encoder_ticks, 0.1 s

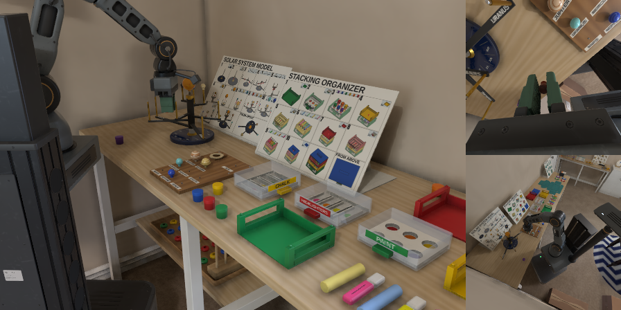R joints 61 12 122 0 47 32, 237 -323 939, 0 0 -100, -100 5 0, 13. Torso joints 469. Base. Camera -1048 -607 1285, 93 6 -37, 5 -100 -2
2744,2183,3432,2044,2579,2409,13,469,0,0,2048

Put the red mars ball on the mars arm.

2686,2190,3362,2048,2641,2463,9,469,0,0,2048
